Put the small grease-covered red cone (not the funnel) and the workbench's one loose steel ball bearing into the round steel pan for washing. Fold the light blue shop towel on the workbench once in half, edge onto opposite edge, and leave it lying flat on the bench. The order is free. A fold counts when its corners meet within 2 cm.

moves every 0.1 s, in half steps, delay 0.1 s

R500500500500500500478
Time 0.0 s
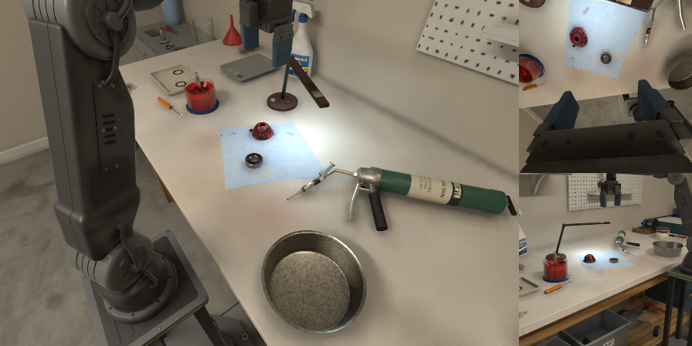C547 R503556389500600501560500420094

R498516499
R494542498
R489570496
R486594492
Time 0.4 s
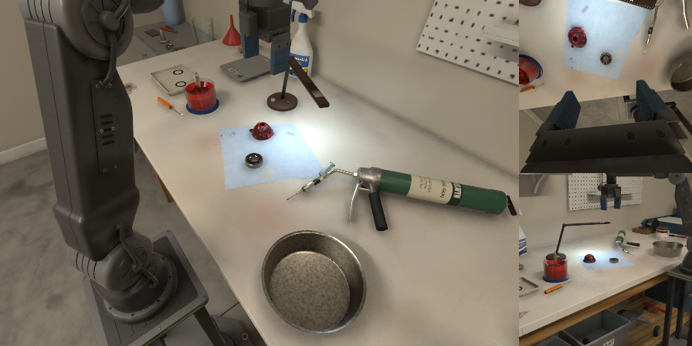C547 R502562389500600500560500420085

R484608492
R484614492
R484614492
R484612492
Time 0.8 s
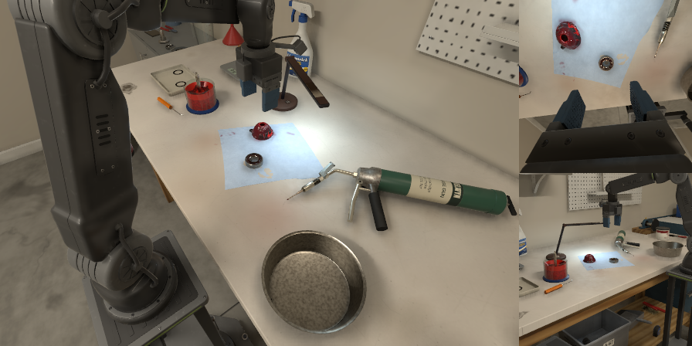C547 R499585387500600500560500420072

R484610492
R484606492
R488590493
R491566494
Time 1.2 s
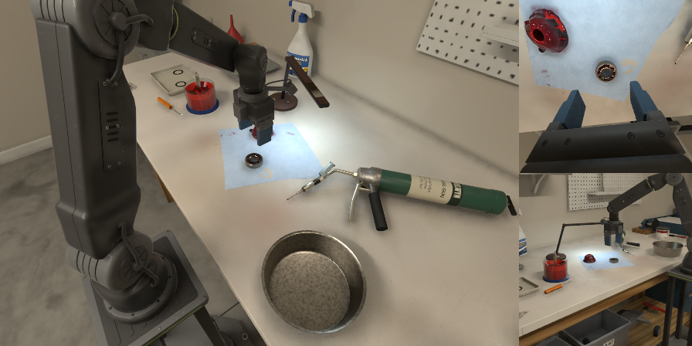C547 R495608385500600500560500420072

R495540496
hold
hold
hold
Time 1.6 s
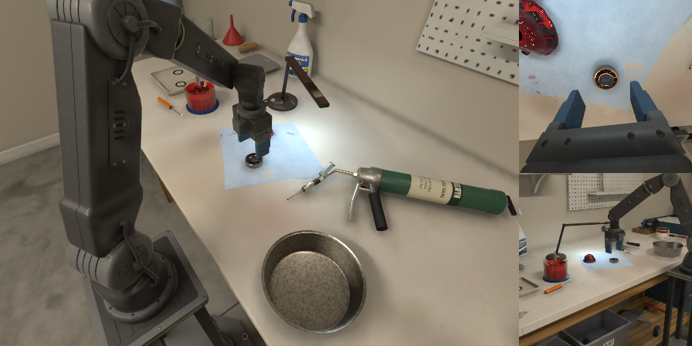C547 R494615384500600501560500420072

hold
R500520500498500499494
R500540500
R498550499
R499548497
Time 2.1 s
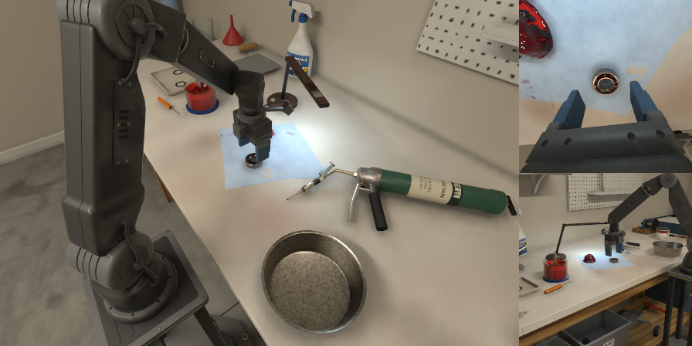C547 R494620384500600500560500420072

R501544498
R500534500
R500518500
R500506500
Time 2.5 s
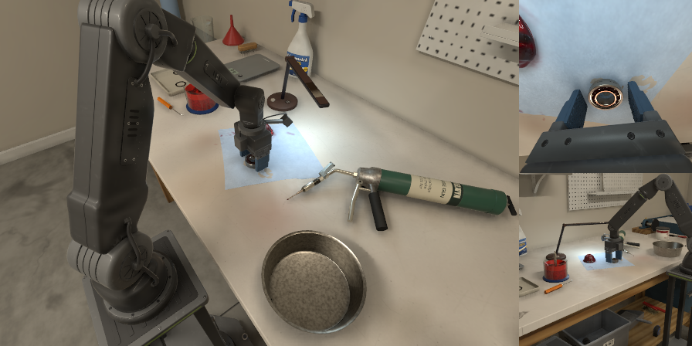C547 R494628384500600500560499420066

hold
R500500500500500500460
R500500500500500500460
R500500500500500500460
R500500500500500500460
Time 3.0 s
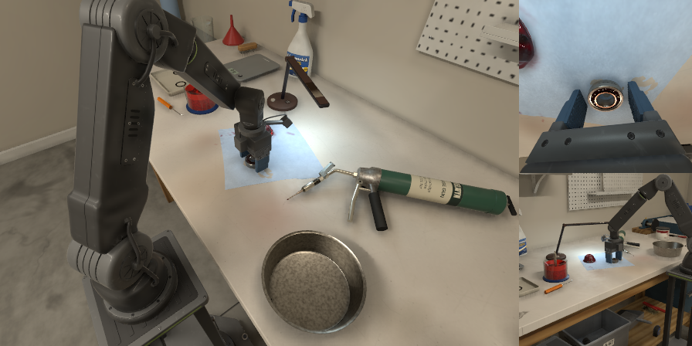C547 R494629384500600500560500420064

R500500500500500500460
R500500500500500500490
R500496500500500500490
R500476500500500500490
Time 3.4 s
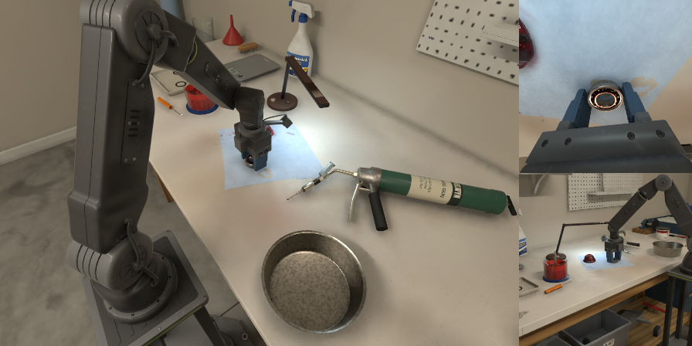C547 R494629384500600500560500420052

R501452498
R504430491
R507422481
R509434478
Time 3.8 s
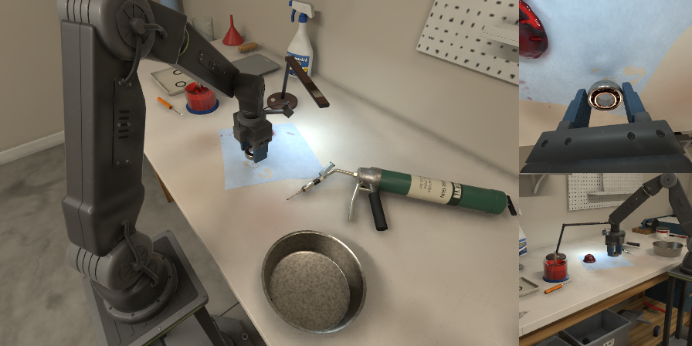C547 R495618383500600500560500420052

R505454481
R503478488
hold
hold
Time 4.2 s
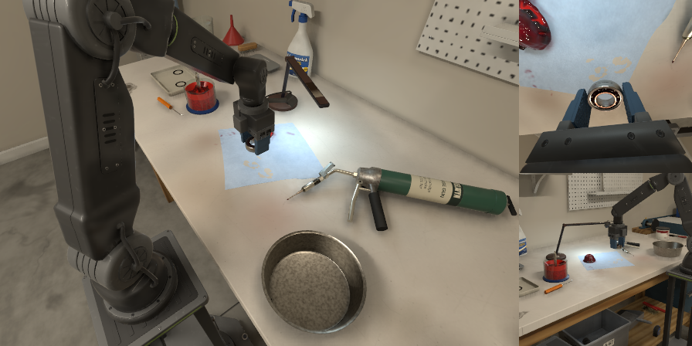C547 R496610379500600500560500420052

R500500500
hold
R503494488
R509486467
R515478441
R520472417
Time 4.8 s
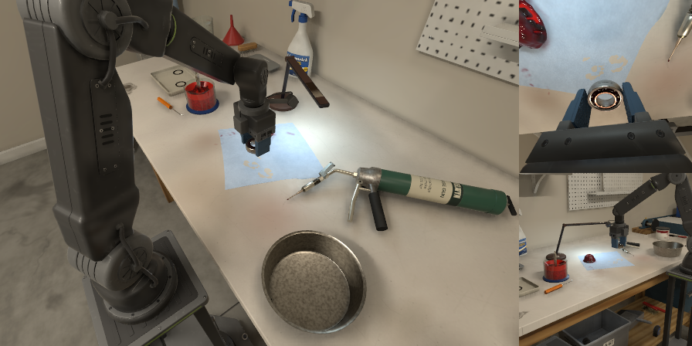C547 R497608376500600500560500420052

R522476401
R525482394
R525490392
R526496390
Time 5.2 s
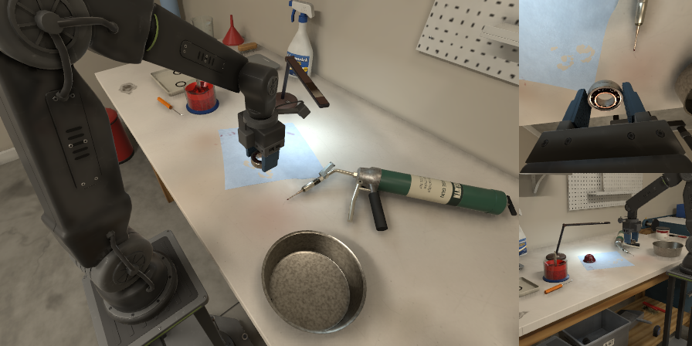C547 R501604357500600500560500420052

R524500389
R524500389
R526500390
R526500390
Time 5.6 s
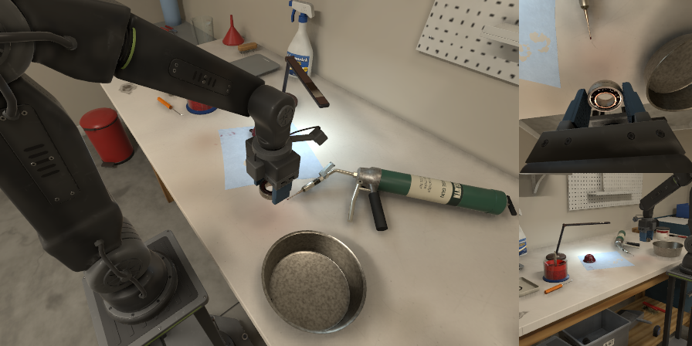C547 R506603334500600500560500420052

R525500392499500502500
R525498392
R525502392
R525510392
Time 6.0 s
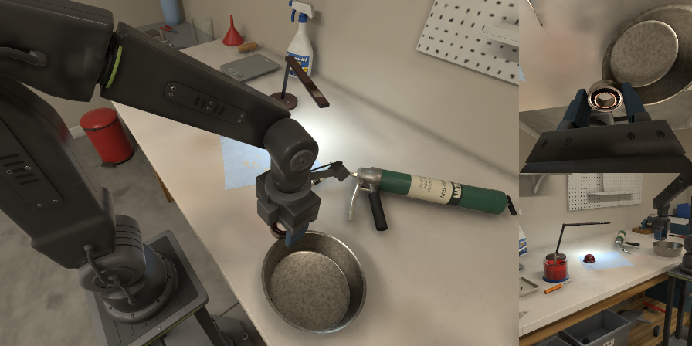C547 R511603311500600501560501420052

R523534410
R517570440
R508588469
R503584488
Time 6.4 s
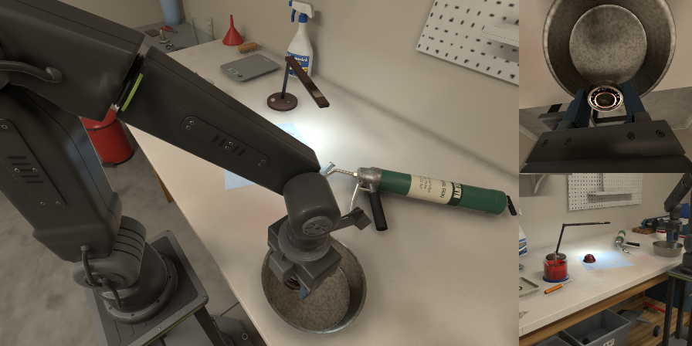C547 R516611293500600500560501420052

R501568498
R500552500
R500532500501500498511
R500514500
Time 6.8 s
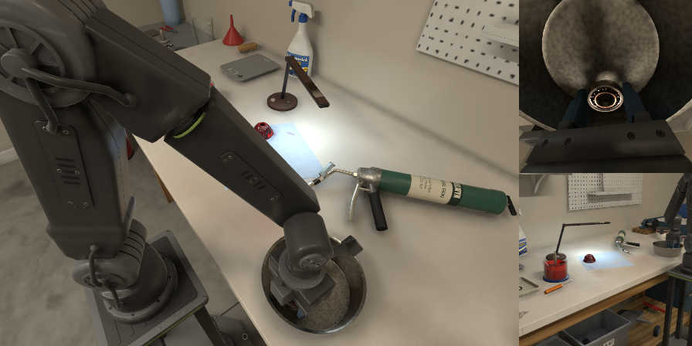C547 R516626291500600500560500420052

hold
hold
hold
hold
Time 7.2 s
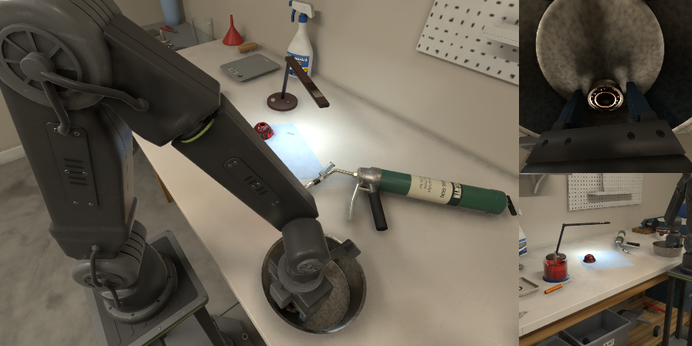C547 R516628291500600500560500420063

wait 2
R500476500
R500448500
R502420501
R499406508499500502520
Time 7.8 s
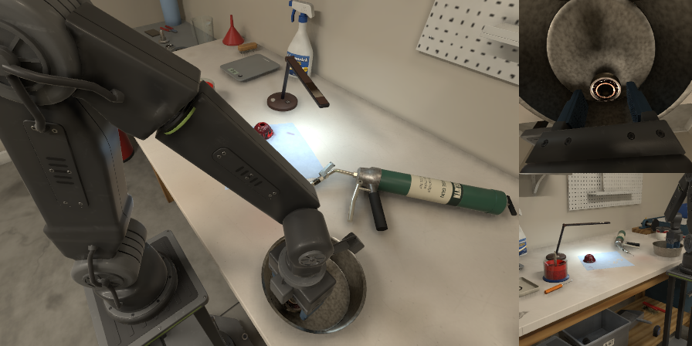C547 R516620291500600500560500420063

R495412535
R491432565
R488464590500500500500
R487488604
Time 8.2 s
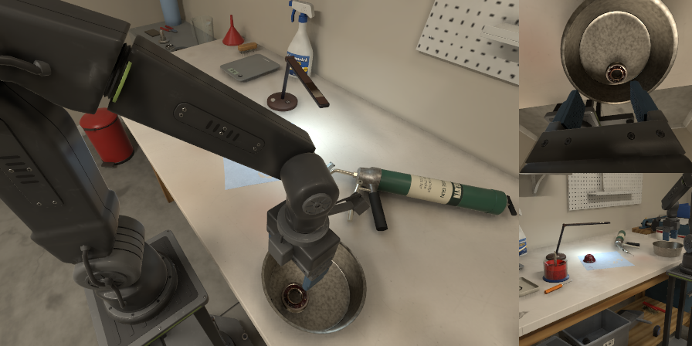C547 R515604301500600500560500420078

R486500613
R485502614
R486502613
R486502613
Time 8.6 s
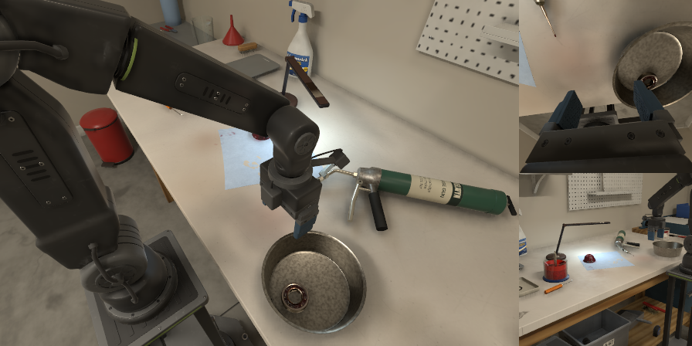C547 R512603324500600499560499420083

R484502612
R483502614
R485502614
R486502613
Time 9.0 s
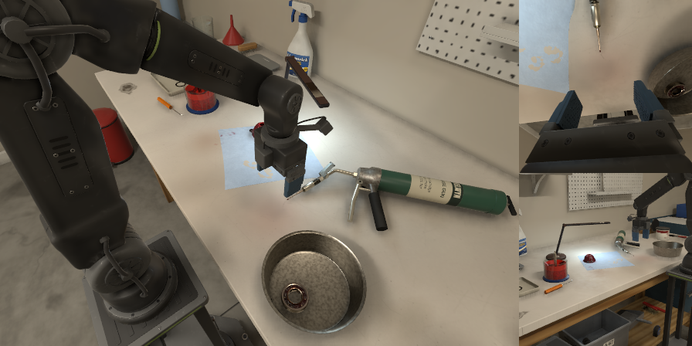C547 R509603347500600499560500420083

R486502613
R485502614
R485504614
R486504613
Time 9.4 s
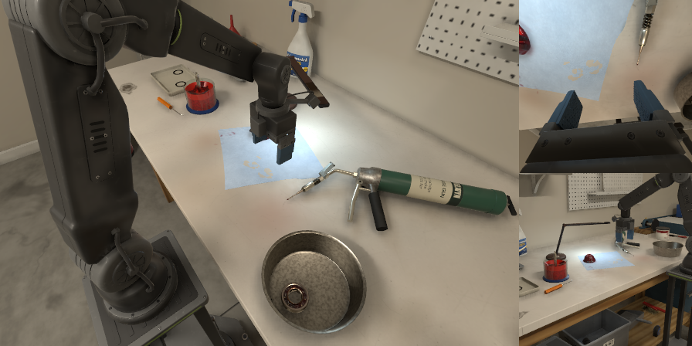C547 R506603370500600500560500420083

R486502613
R485504614
R484512612
R485520608
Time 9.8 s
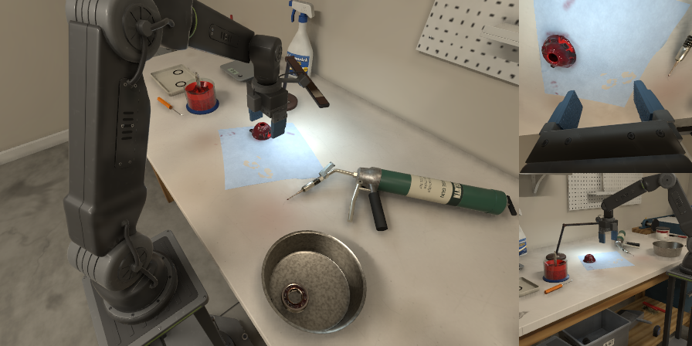C547 R503603394500600500560500420083

R486534600
R488546590
R491546567
R495536545
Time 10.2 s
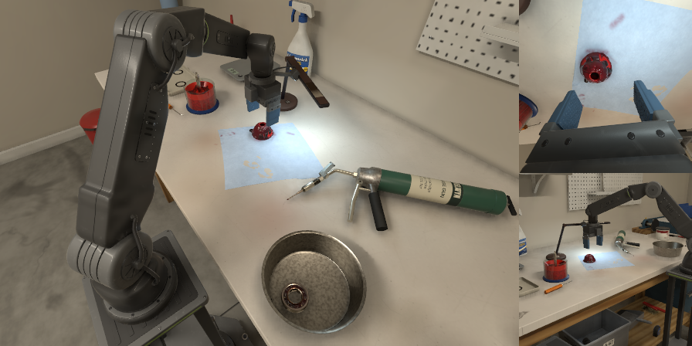C547 R500610414500600500560500420083

R498520521
R500508506
hold
hold
R501522498500500500492
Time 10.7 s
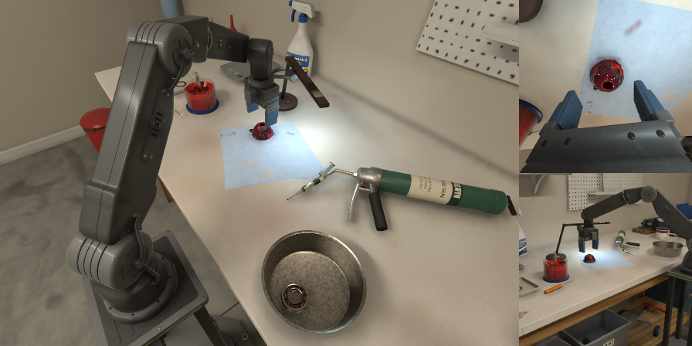C547 R500614418500600500560500420083

R501544496
R502558494
R501554496
R501548498
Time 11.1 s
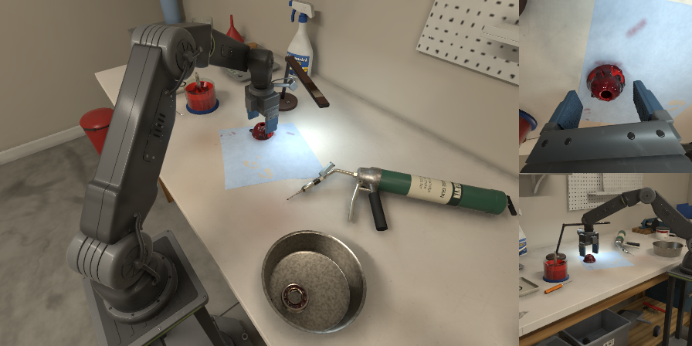C547 R500621417500600500560500420077

R501538498
R501520498
R500506500
hold
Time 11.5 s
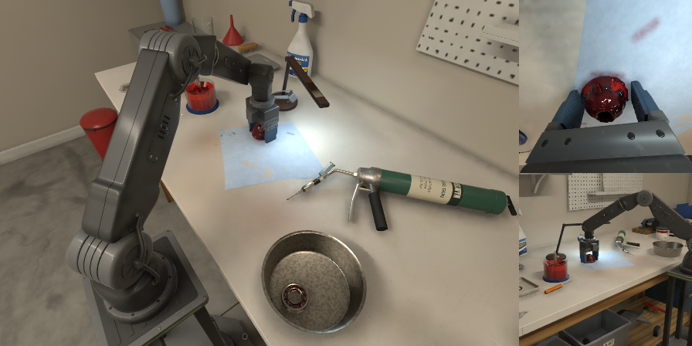C547 R500629417500600500560500420075

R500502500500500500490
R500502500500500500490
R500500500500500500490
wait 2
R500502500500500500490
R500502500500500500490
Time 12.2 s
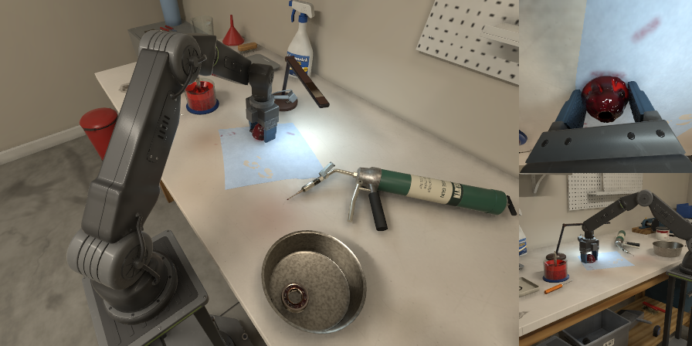C547 R500629417500600500560500420067

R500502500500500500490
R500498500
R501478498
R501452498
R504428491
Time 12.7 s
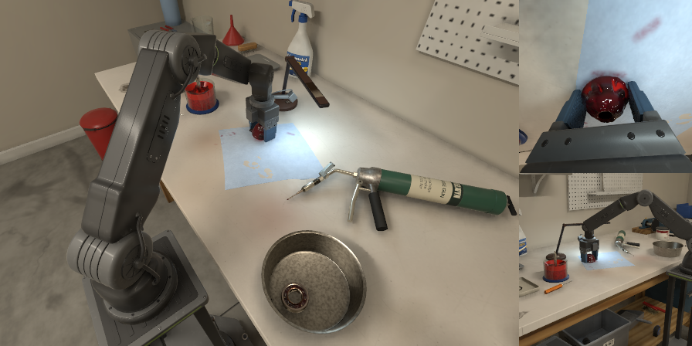C547 R500628417500600500560500420066

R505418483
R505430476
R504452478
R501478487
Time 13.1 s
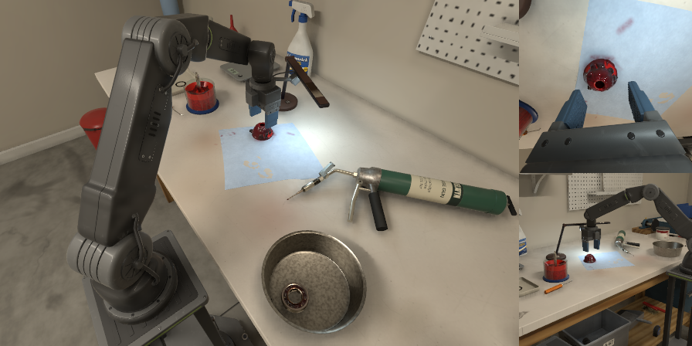C547 R501613414500600501560501420067

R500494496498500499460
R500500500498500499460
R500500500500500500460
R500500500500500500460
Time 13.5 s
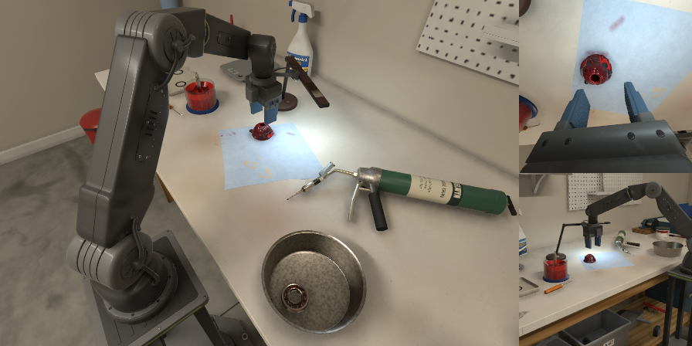C547 R501610412500600500560500420057

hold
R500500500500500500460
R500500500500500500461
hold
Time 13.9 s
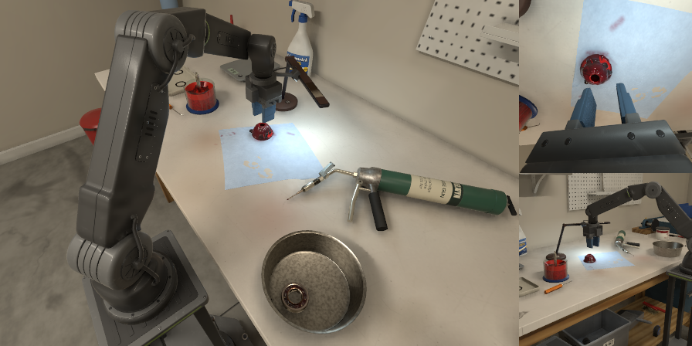C547 R501610412500600500560500420031

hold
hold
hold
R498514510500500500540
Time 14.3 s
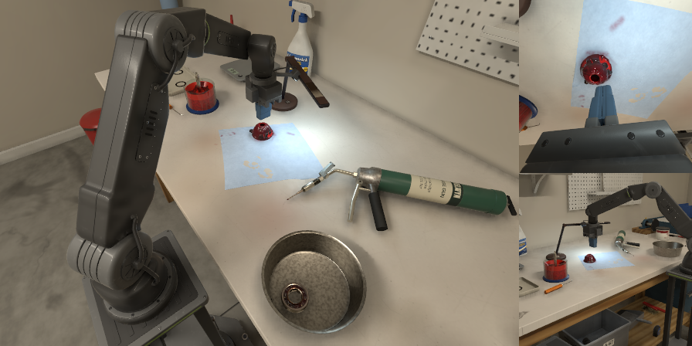C547 R501610412500600500560500420000

R495526519500500500540
R493530523500500500540
R496524520500500500540
R497514512500500500540
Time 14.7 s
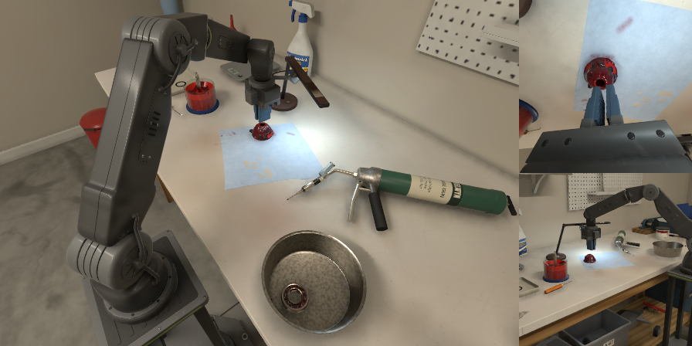C547 R500614415500600500560500420012

R499506504500500500540
R500500500500500500540
R500500500500500500540
R500500500500500500534
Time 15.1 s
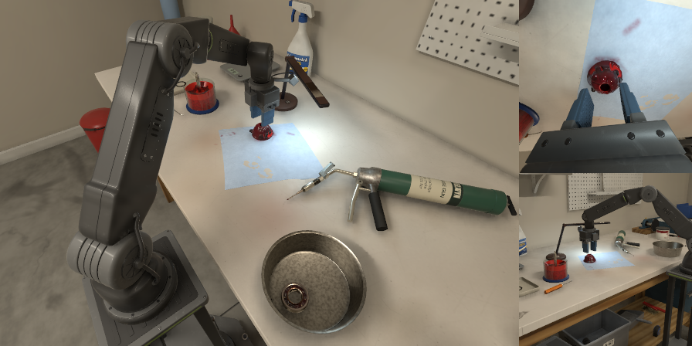C547 R500616417500600500560500420044

hold
hold
hold
hold
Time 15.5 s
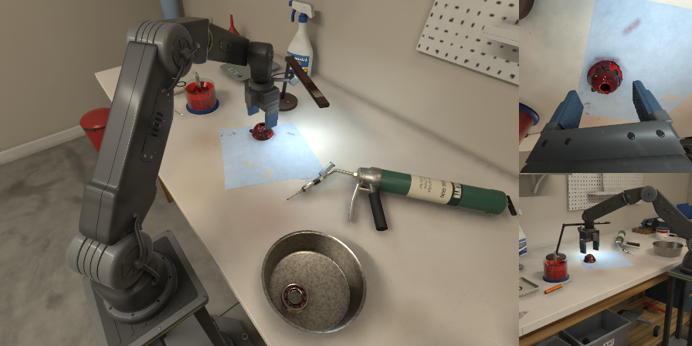C547 R500616417500600499560500420080

R500504500500500500492
R500520500
R500540500
R500548500
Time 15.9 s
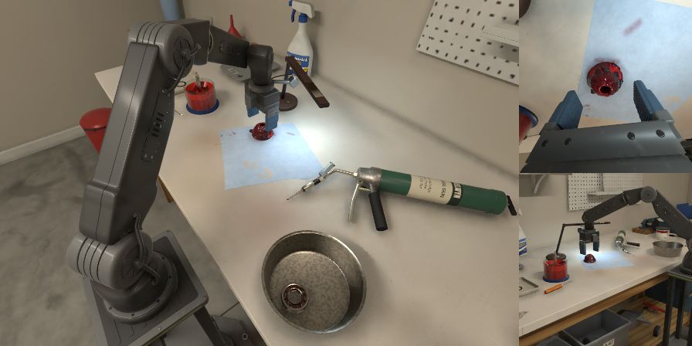C547 R500618417500600499560500420082

R500548500
R500542500
R500534500
R500520500
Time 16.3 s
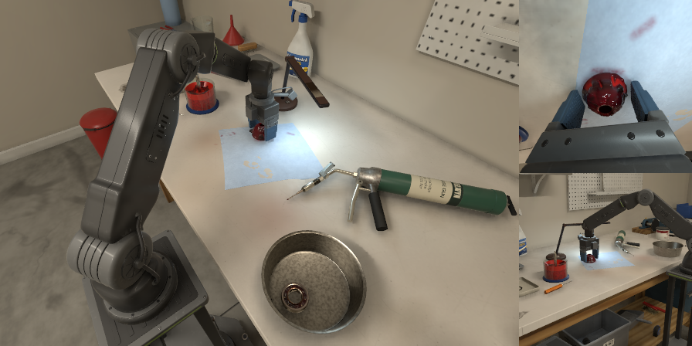C547 R500628417500600499560499420074

hold
R501502498500500500460
R501502498500500500460
R500502500500500500460
